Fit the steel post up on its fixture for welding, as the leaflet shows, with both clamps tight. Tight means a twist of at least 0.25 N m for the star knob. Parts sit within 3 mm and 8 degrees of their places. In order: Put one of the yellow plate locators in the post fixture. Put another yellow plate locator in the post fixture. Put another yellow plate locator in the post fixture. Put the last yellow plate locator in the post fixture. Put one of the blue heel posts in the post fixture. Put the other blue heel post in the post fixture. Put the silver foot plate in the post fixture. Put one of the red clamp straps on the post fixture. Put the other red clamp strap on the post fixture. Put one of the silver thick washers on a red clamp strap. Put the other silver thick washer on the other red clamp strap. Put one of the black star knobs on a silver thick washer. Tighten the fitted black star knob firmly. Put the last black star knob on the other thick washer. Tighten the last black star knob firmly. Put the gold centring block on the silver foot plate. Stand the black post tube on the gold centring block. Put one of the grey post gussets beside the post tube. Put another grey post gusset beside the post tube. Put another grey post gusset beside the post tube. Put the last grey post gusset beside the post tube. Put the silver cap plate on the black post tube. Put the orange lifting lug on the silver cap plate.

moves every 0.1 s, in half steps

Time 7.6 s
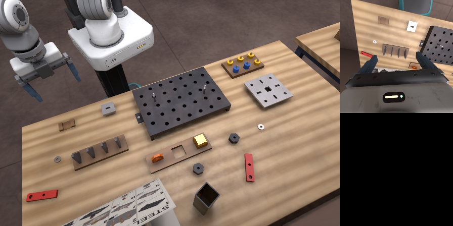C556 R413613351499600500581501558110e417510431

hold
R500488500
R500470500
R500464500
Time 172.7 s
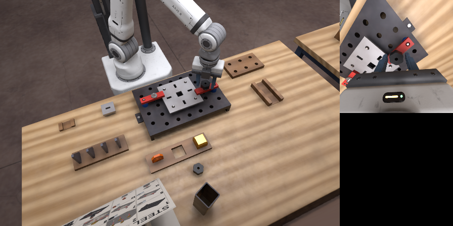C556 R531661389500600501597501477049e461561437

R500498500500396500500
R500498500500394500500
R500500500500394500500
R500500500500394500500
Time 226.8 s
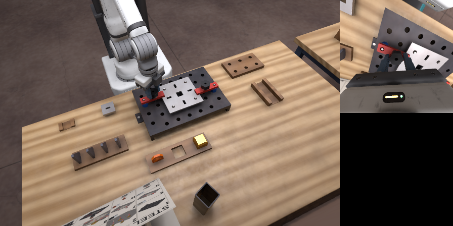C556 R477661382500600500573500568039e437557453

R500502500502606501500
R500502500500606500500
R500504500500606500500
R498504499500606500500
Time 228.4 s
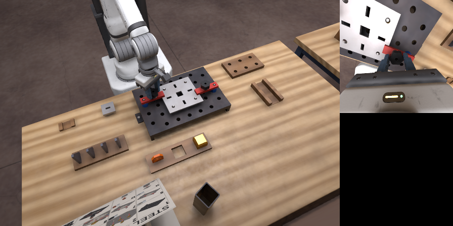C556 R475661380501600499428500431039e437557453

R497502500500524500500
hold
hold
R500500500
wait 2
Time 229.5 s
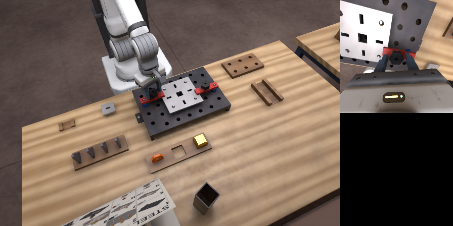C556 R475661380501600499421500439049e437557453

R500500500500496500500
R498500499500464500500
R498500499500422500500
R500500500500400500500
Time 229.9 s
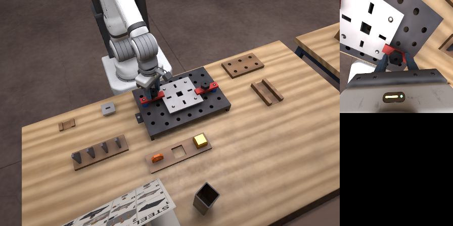C556 R476661379501600500449500414049e437557453

R500500500500394500500
R500500500500394500500
R500500500500394500500
R500500500500394500500
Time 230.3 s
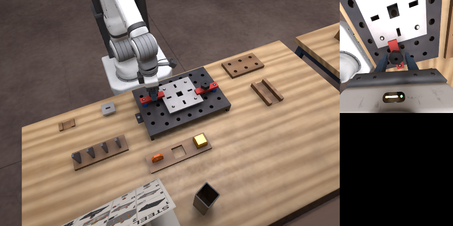C556 R477661380501600500525500403049e437557453

R500500500500394500500
R500500500500394500500
R499500502500394500500
R499500502500394500500
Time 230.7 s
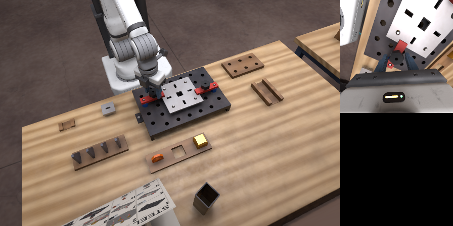C556 R477661381500600501587500450049e437557453

R500500500500392500500
R501500498500392500500
R500500500500394500500
R500500500500394500500
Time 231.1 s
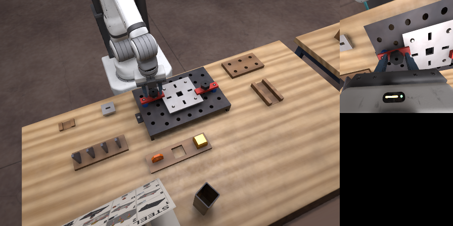C556 R477661382500600501596500527049e437557452

R500500500500396500500
R500500500500430500500
R499500502500472500500
hold
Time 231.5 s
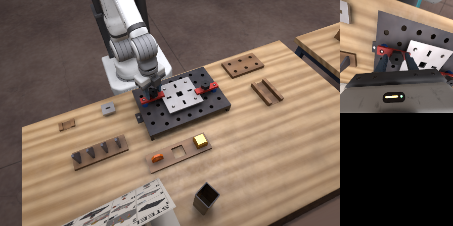C556 R477662382500600501577500564049e438557452

R500500500500500500486
hold
hold
hold
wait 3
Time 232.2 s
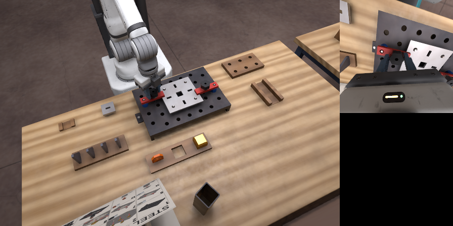C556 R477662382500600501577500564039e438557452

hold
hold
hold
R498498499500526500490
R498498499500550500490
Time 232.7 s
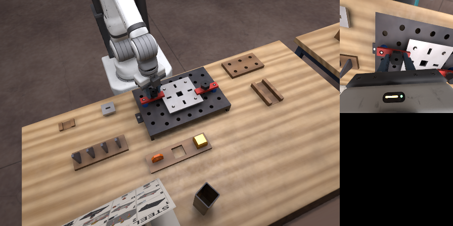C556 R477662382500600501584500554038e438557452

R498498499500560500490
R498498499500562500500
R498498499500564500500
R498498499502562501500
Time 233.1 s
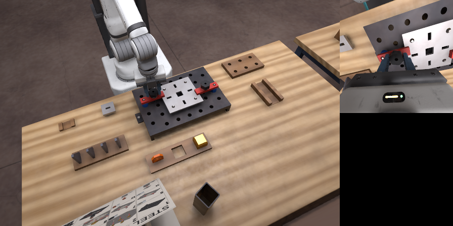C556 R477662382500600501599500511038e437557453

R498498499502562501500
R498498499500564500500
R498498499500564500500
R498498499502564501500
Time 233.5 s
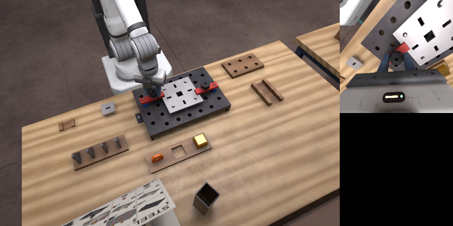C556 R478662381500600501594500467038e437557453

R498498499502564501500
R498498499500566500500
R498498499500568500500
R498498499500564500500
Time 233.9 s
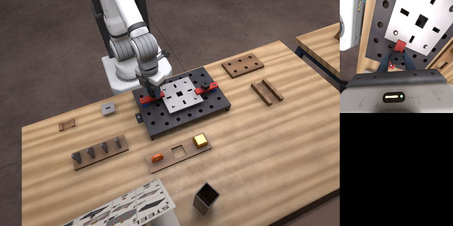C556 R477662380500600501571500430040e437557453

R498498499501544498490
R500498500501520498490
R500498500500508500490
hold
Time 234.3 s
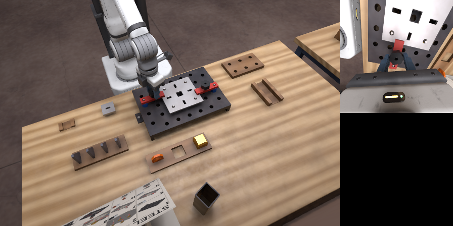C556 R477662380500600501562501422039e437557452

hold
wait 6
R500498500500502500514
R500498500500502500512
hold
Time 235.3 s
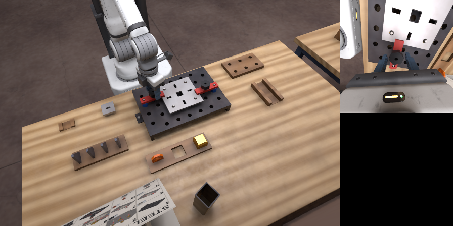C556 R477661380500600501562500421053e437557452

hold
R500488500500502500508
R500466500
R502448497500494500500
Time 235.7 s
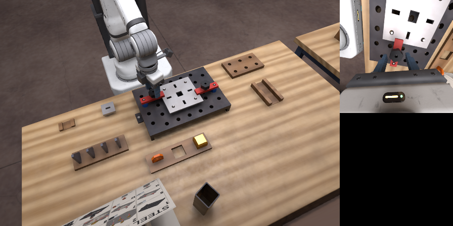C556 R477657380500600501561500421056e437557454

R510438490500484500500
R527446473500474500500
R550464450500464500500
R567488430502454501500
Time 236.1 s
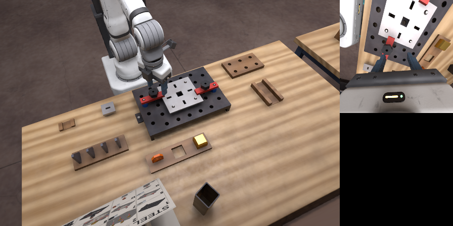C556 R485647372500600501577500437061e438557451

R577508423502446501500
R581518421500440500500
R584522418500436497500
R586522414500436497500
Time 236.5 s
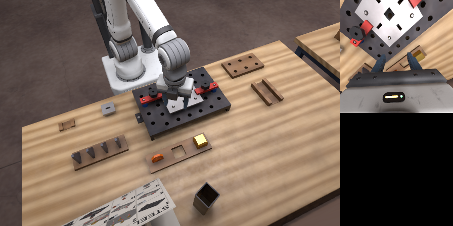C556 R502650355500600502597501477061e451560431

R584520413498438499500
R583524415498440499500
R579532417498442499500
R564550433498450499500
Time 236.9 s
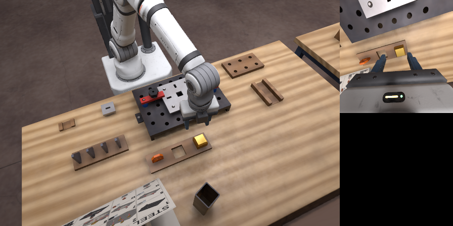C556 R519656338499600501598501521061e465570412

R543568459498460499500
R521566481498474499500
R508548493498488499500
R500528500498496499500
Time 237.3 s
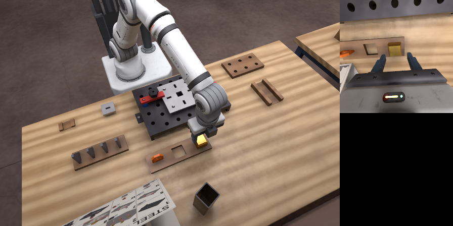C556 R524669334499600501593501536061e472577404

R498514503
R499506502
R499504502
hold
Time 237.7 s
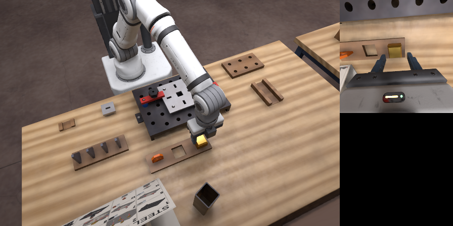C556 R523670335499600501593500536061e472577404

hold
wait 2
R493510502
R488524506500502500500
R491536506500504500500
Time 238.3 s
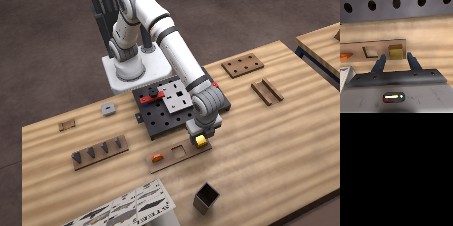C556 R522673335499600501593500536061e472577404

R498540503
R500534500
R500522500
R499510502
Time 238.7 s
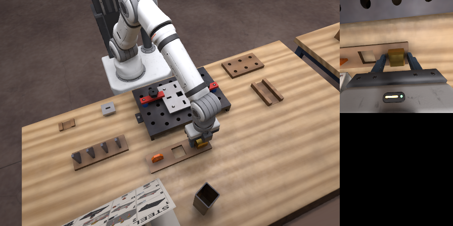C556 R522680336499600501594500535061e473578402

hold
hold
R500498500500500500460
R500498500500500500460
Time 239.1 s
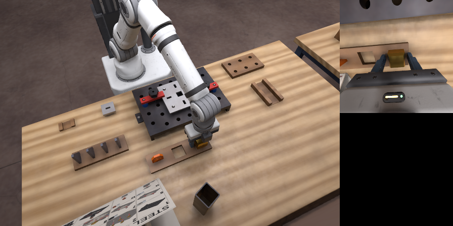C556 R522680336499600501594501535057e473578402

R500500500500500500460
R500500500500500500460
R500500500500500500460
R500500500500500500490
R500500500500500500490
R500500500500500500490
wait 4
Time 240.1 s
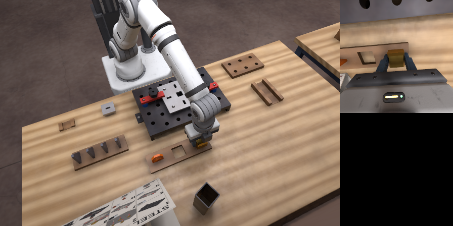C556 R522680336499600501594500535042e473578402

R499478502
R498456503
R497434508
R494426518
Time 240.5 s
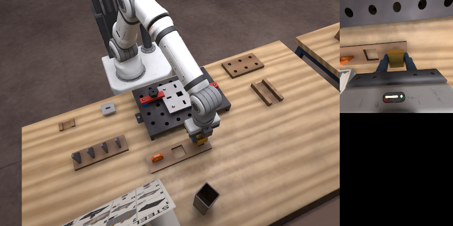C556 R521671337499600501594500535042e471576405

R486428542
R477434568
R466446589
R461454603
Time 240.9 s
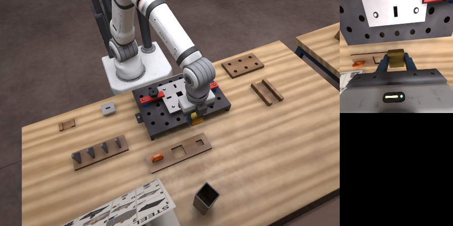C556 R516659352499600500594500535042e463567418

R459458609
R460458607
R462460609
R461468606
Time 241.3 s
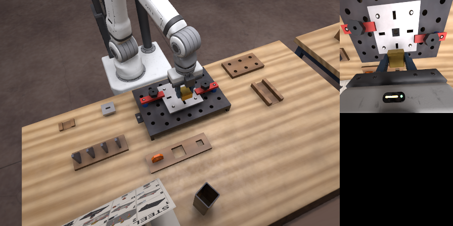C556 R508651376499600500594500535042e450559438

R468504586
R479542559
R491548528
R497532510
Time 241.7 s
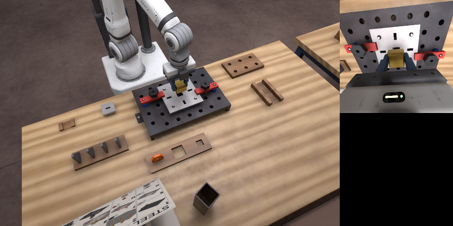C556 R504658386499600501594501535042e444557445

R499518502
R500510500
R500504500
hold
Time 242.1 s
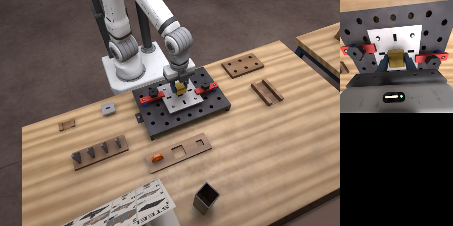C556 R504661386499600501594500535042e445558444

R499498502
R499498502
hold
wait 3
R500500503
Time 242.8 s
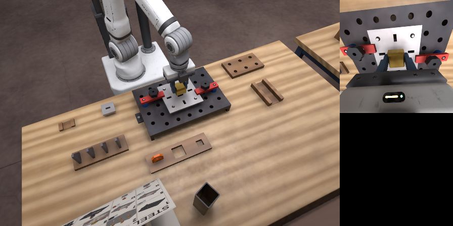C556 R504661387499600501594500535042e445558444

R500502503
R500504503499502502500
R500506500
R500506500500500500500
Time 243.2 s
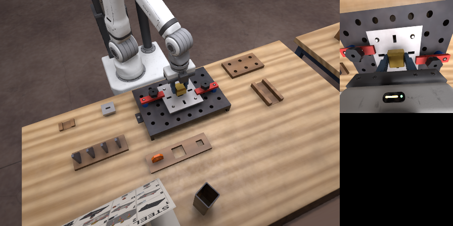C556 R504663387498600500594501534042e446558444

R498506499
R500506500
R500506500
R499506502
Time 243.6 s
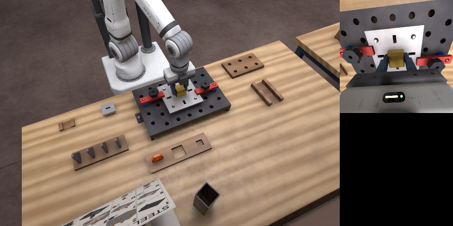C556 R504665387499600500594501534042e447558443

R499508502
R499508502
R499506502
R499504502
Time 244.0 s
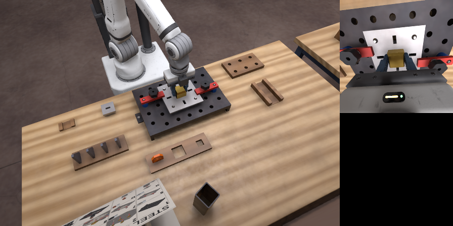C556 R504666387499600500594501534042e448558442

hold
hold
R500496500500500500500
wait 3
R500500500500500500515
R500500500500500500512
hold
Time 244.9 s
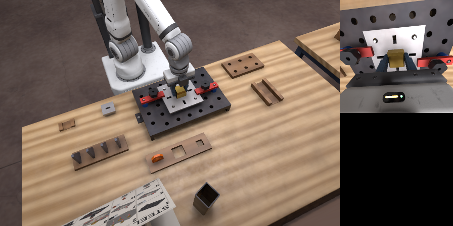C556 R504666387499600501594501534048e448558442

hold
hold
hold
R500492500
R497474500
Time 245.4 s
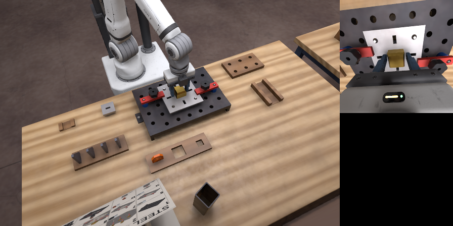C556 R504666387499600501594501534054e447558443

R498454499499500502516
R500436493497498500500
R505426476497496498500
R510430450495496496500
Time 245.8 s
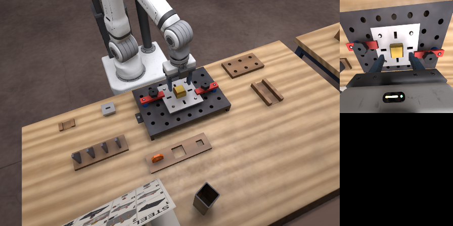C556 R504653385500600499593501536070e444557446

R514442421492494497500
R517462396490492497500
R517476383488490496500
R519482377489490494500
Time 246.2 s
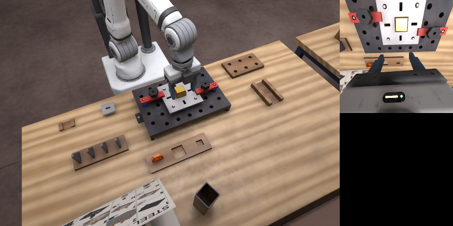C556 R507644364503600492591501541070e449559438

R519480377488490493500
R520480375486490492500
R522480377486488492500
R523480375486488492500
